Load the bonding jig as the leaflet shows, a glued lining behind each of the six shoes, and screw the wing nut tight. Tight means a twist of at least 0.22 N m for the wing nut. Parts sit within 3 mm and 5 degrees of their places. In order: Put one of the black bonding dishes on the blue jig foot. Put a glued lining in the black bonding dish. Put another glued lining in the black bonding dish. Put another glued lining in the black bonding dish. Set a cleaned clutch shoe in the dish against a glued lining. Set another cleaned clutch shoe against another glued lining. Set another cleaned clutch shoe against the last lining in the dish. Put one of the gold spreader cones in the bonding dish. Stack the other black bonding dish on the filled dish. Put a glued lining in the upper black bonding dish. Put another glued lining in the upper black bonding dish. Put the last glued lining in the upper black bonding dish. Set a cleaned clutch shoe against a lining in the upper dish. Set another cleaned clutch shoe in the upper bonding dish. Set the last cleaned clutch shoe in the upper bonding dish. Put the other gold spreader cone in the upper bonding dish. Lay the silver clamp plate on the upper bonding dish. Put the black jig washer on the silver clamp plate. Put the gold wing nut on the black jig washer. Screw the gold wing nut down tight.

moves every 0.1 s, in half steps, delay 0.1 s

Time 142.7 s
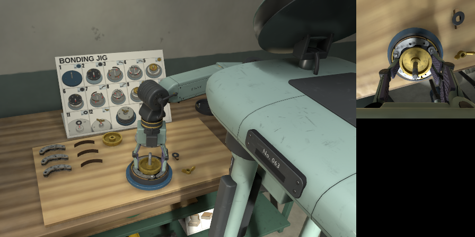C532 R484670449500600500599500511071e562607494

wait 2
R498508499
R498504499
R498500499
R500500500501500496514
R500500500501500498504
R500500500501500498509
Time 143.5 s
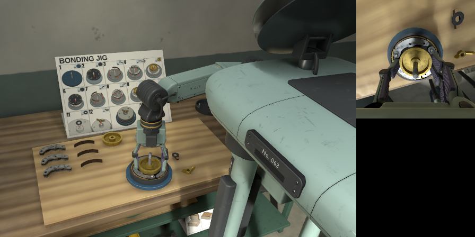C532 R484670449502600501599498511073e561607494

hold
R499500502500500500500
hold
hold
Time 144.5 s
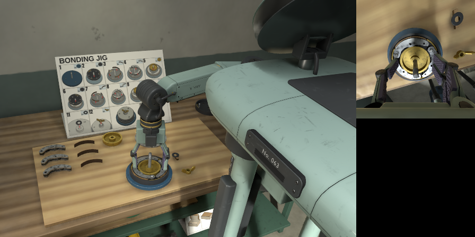C532 R484669449502600501599498511080e561606494

R500472500e500496500
R498458499
R499446502500500500497
R509446516
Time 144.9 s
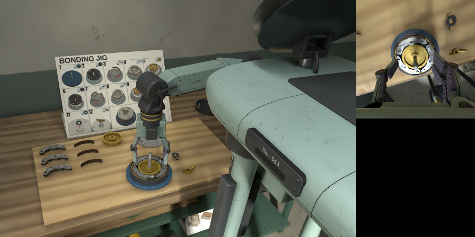C532 R484662449502600501599498510080e561605494

R522450532500500500491
R537468555
R550480577499502502490
R558490589e591540486
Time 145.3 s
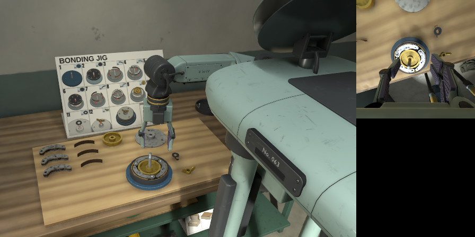C532 R491653460501600501599499510068e574605491

R559492587499502502490e586526477
R560498588500502500500
R560502588501502498491e575504467
R559510587501502498500e565502465
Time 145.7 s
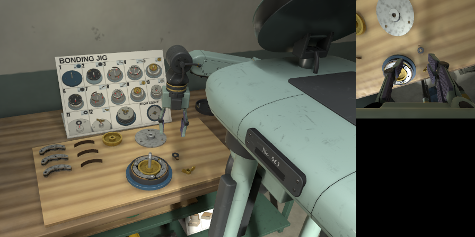C532 R503652478500600500600500509055e591610486

R558512589501502498490e559484458
R558510589503502499500
R558504589503504499490
R555504590
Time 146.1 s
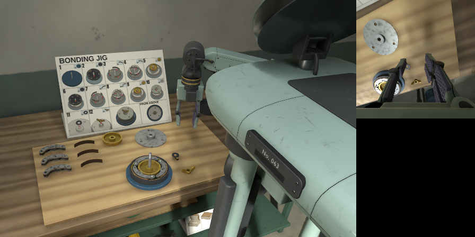C532 R515654496500600500600500507042e602609479

R559504591500502500491e526506482
R559502585500502500500e525480475
R561502581503504499490
R559502585
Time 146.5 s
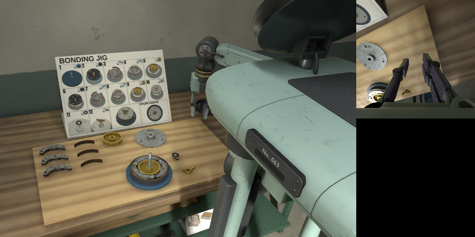C532 R527654514500600499600500505029e607608475

R557506591502502501500
R551512595
R549518596
R546524593
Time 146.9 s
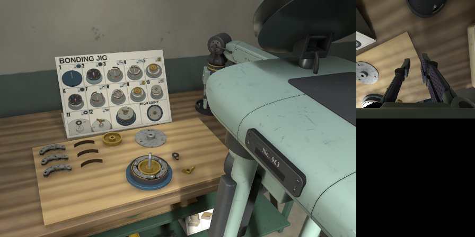C532 R539657534500600499600500504026e607611476

R545526595
R545526595503500499503
R543524594503500499496
R545524595
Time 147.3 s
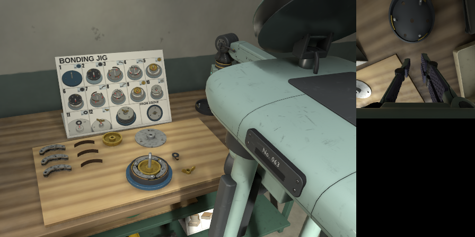C532 R547661551500600499600500504026e603614480

R542524591
R534530578
R521538557
R514540542
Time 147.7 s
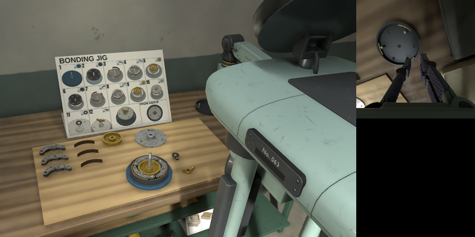C532 R556668569500600499600500504022e592618487

R511540532
R505534519
R500526506
R496520499
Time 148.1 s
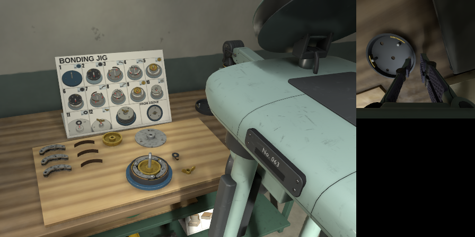C532 R558674573500600500600500504022e590621489

R499518497
R500514500
R500508500
R500504500
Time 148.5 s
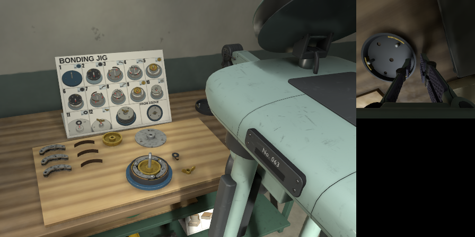C532 R558678573500600500600500504022e591623489

hold
hold
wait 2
R498502499500500500495
R496506499500500500489
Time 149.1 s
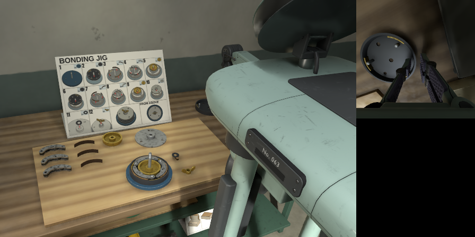C532 R558678573500600500600500504022e591623489

R498508499
R500506500
R500504500
R500502500500500500489
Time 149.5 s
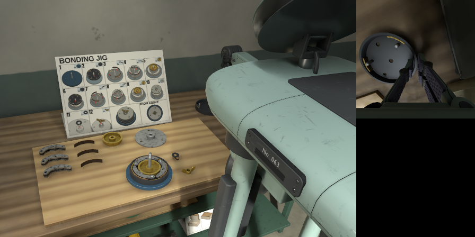C532 R557679573500600500600500504011e591624489

hold
hold
hold
hold
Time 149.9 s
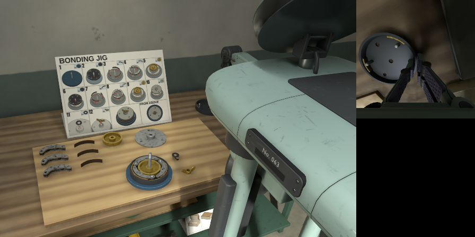C532 R557679573500600500600500504006e591624489

hold
hold
hold
hold
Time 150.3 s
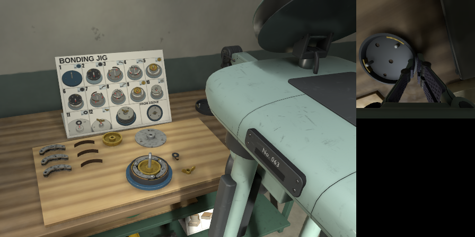C532 R557679573500600500600500504005e591624489

hold
R500496500
R500492500
R500484500
R500478500
R500470500
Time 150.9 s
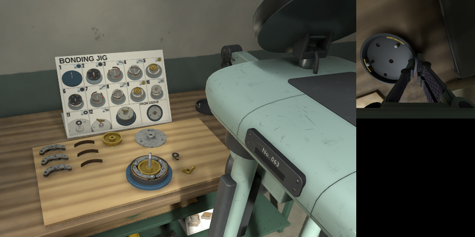C532 R557678573501600500600499504005e591624489

R499460497
R493450484499498502500
R488442470499496502500
R482440457499494502500
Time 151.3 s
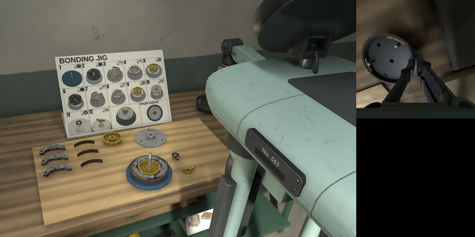C532 R556668570501600500600499506005e592618488

R478446451499492502500
R475460443499490502500
R471472435499488504500
R469478430499486504500
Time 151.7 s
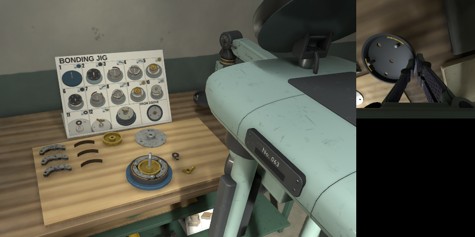C532 R551660559501600501599499512005e598614483

R468476428499486504500
R470476428497486501500
R472478429497486501500
R470480428499486502500
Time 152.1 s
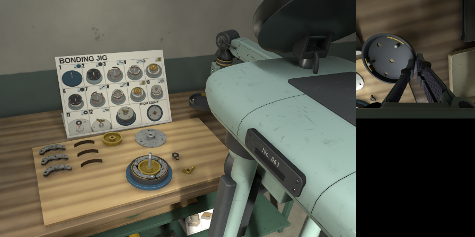C532 R545656544501600501597499523005e605611478

R470478428499486504500
R470476428497488503500
R469476430497488501500
R467482431499486502500
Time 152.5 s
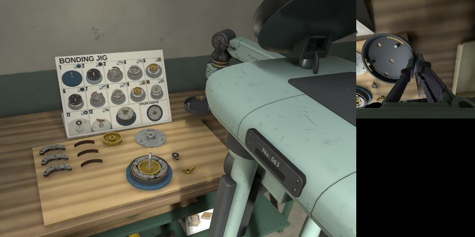C532 R540652531501600501595499530005e608609475

R464488432499484504500e507504494
R461492434496484505500
R459492435496484505500
R454492435496482505500
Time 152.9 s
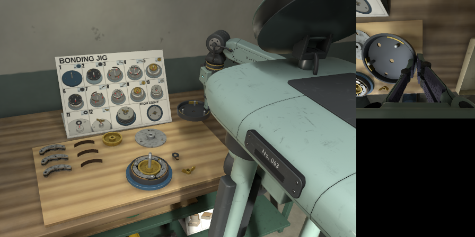C532 R531650515500600500591500542005e609608473

R454492435496482505500
R454494437496482505500
R455492438496484505500
R454494435496484505500
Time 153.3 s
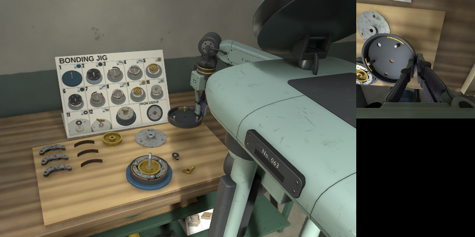C532 R523649503498600499585502552005e608607474

R454496435496484505500
R455496433497482503500
R455496433497482503500
R456496436498482506500
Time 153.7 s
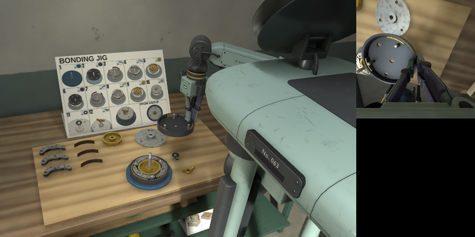C532 R512649488497600497577504564005e602605477

R457498438496484505500
R462500443497488503500
R466502448497494503500
R469502452
